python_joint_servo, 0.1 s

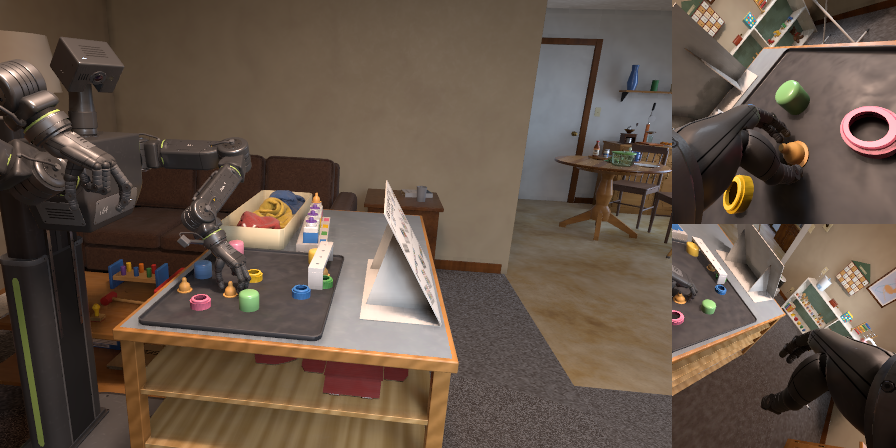R joints 30 127 -24 101 138 -60 -26, 384 -474 333, 0 0 -100, 96 29 0, 56, tips 13 5 105, 20 74 105, 5 74 105, -9 34 55, -18 33 50. L joints 94 7 -114 106 48 -69 101, 464 -79 26, 0 0 -100, -98 21 0, 40, tips 12 -13 104, 20 -66 105, 6 -66 105, -8 -34 55, -18 -33 50. Torso joints 666. Base. Camera 839 -1154 521, -10 96 -27, 99 11 4
right.servo_j([0.519, 2.218, -0.419, 1.767, 2.411, -1.042, -0.449])
right.gripper.move(0.056)
right.move_thumb(0.013, 0.005, 0.105)
right.move_index(0.020, 0.074, 0.105)
right.move_middle(0.005, 0.074, 0.105)
right.move_ring(-0.009, 0.034, 0.055)
right.move_little(-0.018, 0.033, 0.050)
left.servo_j([1.642, 0.130, -1.985, 1.844, 0.829, -1.202, 1.768])
left.gripper.move(0.040)
left.move_thumb(0.012, -0.013, 0.104)
left.move_index(0.020, -0.066, 0.105)
left.move_middle(0.006, -0.066, 0.105)
left.move_ring(-0.008, -0.034, 0.055)
left.move_little(-0.018, -0.033, 0.050)
torso.move(0.666)
base.move(0.000, 0.000, 0.000)

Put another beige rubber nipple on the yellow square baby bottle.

right.move_index(0.020, 0.073, 0.105)
right.move_little(-0.017, 0.033, 0.050)
left.servo_j([1.632, 0.127, -1.991, 1.839, 0.817, -1.198, 1.773])
left.gripper.move(0.020)
left.move_thumb(0.012, -0.025, 0.104)
left.move_index(0.020, -0.054, 0.105)
left.move_middle(0.005, -0.055, 0.105)
left.move_little(-0.018, -0.033, 0.049)
